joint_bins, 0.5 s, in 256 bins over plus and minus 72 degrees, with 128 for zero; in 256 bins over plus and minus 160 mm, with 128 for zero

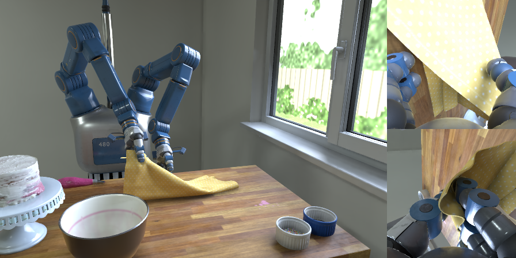R joints -29 62 -3 107 -143 37 -33, 556 94 158, 75 18 -64, -62 -15 -77, 0, tips 0 -5 117, 17 10 120, -17 9 120. L joints 18 59 3 126 3 -59 152, 497 199 66, 77 3 -64, 64 3 77, 84, tips 0 54 116, 15 -52 118, -15 -52 118. Torso joints 360. Camera 1453 34 469, -94 26 -23, 26 96 1

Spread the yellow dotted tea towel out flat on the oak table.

128 128 128 128 128 128 128 0 128 128 128 128 128 128 128 128 128 128 128 129 116 131 139 126 187 128 128 128 128 128 128 128 128 128 128
